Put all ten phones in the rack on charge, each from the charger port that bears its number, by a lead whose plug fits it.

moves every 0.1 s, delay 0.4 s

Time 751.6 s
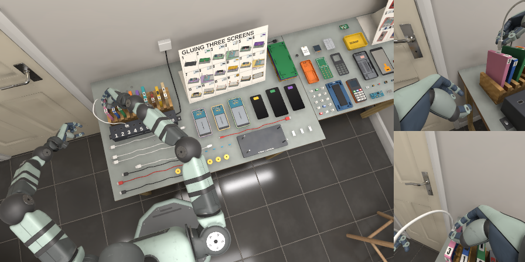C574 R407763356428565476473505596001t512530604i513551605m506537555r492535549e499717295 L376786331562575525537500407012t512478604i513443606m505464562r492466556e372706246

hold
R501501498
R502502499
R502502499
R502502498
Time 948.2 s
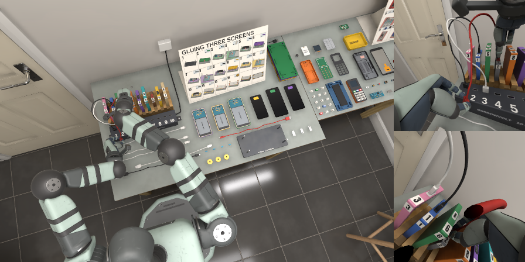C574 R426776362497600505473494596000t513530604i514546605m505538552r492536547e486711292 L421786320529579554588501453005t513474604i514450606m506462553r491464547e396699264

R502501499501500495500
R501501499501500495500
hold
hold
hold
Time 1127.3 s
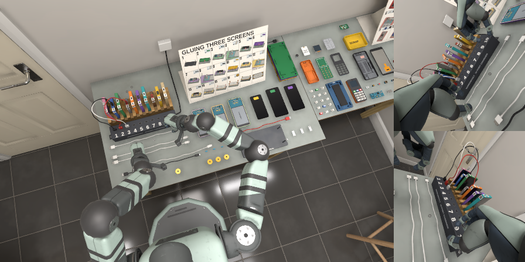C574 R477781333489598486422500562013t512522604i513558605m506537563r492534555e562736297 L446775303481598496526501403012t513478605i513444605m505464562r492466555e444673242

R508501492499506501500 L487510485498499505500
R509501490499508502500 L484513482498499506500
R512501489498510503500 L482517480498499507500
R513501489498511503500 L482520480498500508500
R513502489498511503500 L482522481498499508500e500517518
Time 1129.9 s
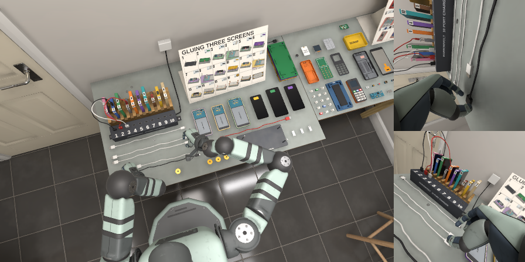C574 R495785318468594488463500593013t512522604i513558605m506537563r492534555e584741288 L427808285444581483528500404012t513478605i513444605m505464562r492466555e448706265

L499503499
L499503498
L499499499
L499499499
hold
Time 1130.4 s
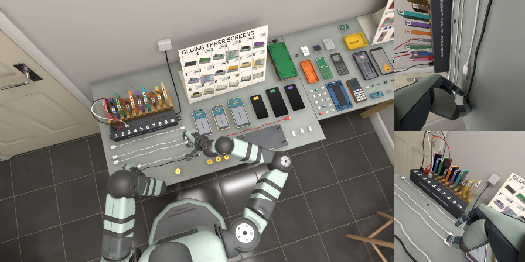C574 R495785319468594488463500593013t512522604i513558605m506537563r492534555e584741288 L427809285444581483528500404012t513478605i513444605m505464562r492466555e448708265

hold
hold
hold
L499500498t500498500i500501500
Lt500495500i500505500
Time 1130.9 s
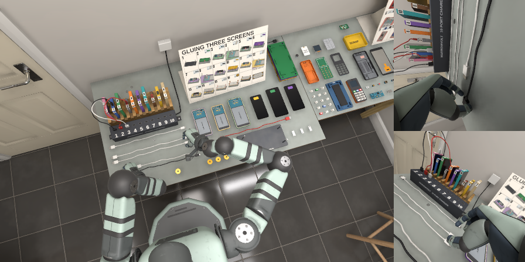C574 R495785318468594488463500593013t512522604i513558605m506537563r492534555e584741288 L427809285444581483528500404012t513478604i513443605m505464562r492466555e448708265

hold
Lt500495500i500505500
Lt500495500i500505500
Lt500497499i500503499
Lt501490497i501510497m500500498r500500499
Lt502485494i503515494m500500497r500500497
Lt501491497i501509497
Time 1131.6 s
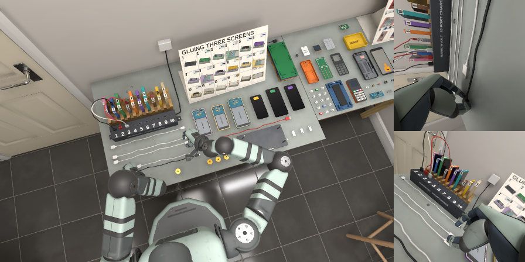C574 R495785318468594488463500593013t512522604i513558605m506537563r492534555e584741288 L427810285444581483528500404006t512474605i513448606m505464562r492466555e448708265

Lm500500497
Li501509497r500500498
L500499499m500500497r500500498
L500496499
L500493498m500500497r500500498
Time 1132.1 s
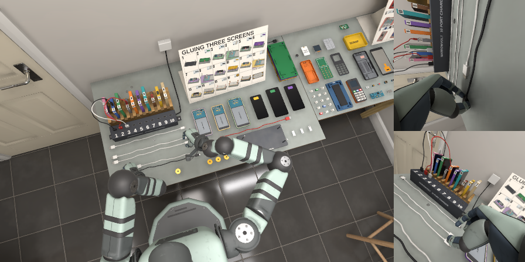C574 R495785319468594488463500593013t512522604i513558605m506537563r492534555e584741288 L427810285444581483528500404004t512473604i513449605m505464560r492466553e448708265

L499491498
L499491499
Lm500500498r500499498
L500498499
hold
L500499499500500501500m500499499r500499499
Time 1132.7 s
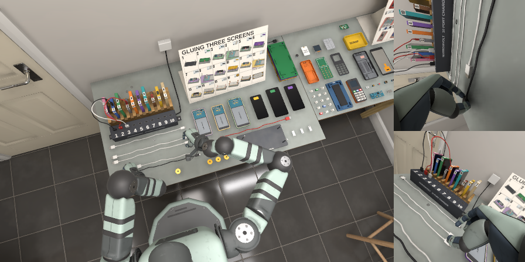C574 R495785318468594488463500593013t512522604i513558605m506537563r492534555e584741288 L427807285444581483528500404004t512473604i513449605m505463555r492466549e448705264

hold
hold
hold
hold
hold
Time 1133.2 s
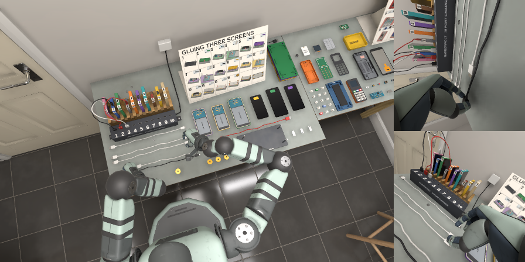C574 R495785319468594488463500593013t512522604i513558605m506537563r492534555e584741288 L427806285443581483528500404004t512473604i513449605m505463553r492465547e449705264

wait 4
L499501499
L499503499
L499504499
L499505499
L499505499
L499505498
L499503498
hold
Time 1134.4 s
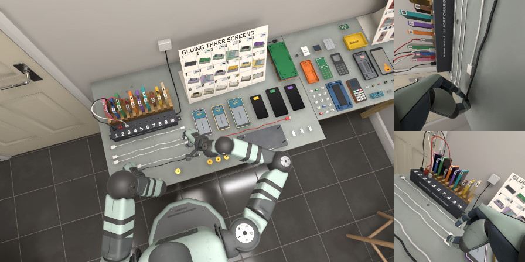C574 R495785319468594488463500593013t512522604i513558605m506537563r492534555e584741288 L427807285443581483528500404005t512473604i513449605m505462553r492465547e449706265

L499500499
hold
hold
Lt501495499i501505499
Lt499500500i500501500
Lt500501500i500499500
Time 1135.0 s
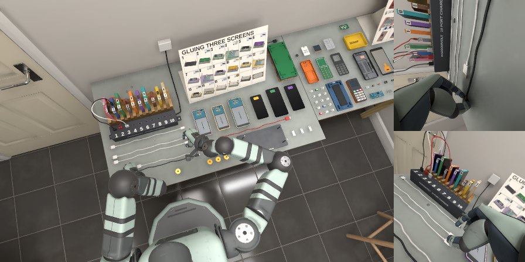C574 R495785318468594488463500593013t512522604i513558605m506537563r492534555e584741288 L426809285443581483528500404005t512473604i513449605m505462553r492465547e449708265

hold
Lt500501500i500499500
Li500499500
Lt500502500i500498500
Lt500501500
Lm500500502r500501503
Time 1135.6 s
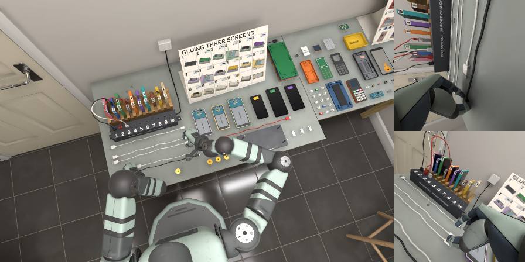C574 R495785318468594488463500593013t512522604i513558605m506537563r492534555e584741288 L426809285443581483528500404007t512475604i513448606m505462553r492465547e449708265

Lm500501506r500501504
Lm500501507r500501506
Lr500501505
Lm500500504
Lm500500502r500500502
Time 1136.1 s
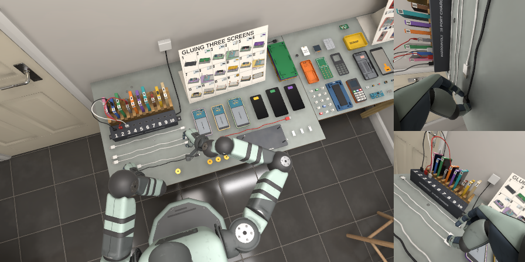C574 R495785318468594488463500593013t512522604i513558605m506537563r492534555e584741288 L426809285443581483528500404009t512476604i513445606m505463555r492465549e449708265

Lm500500502
hold
hold
L500501499
hold
L499501499
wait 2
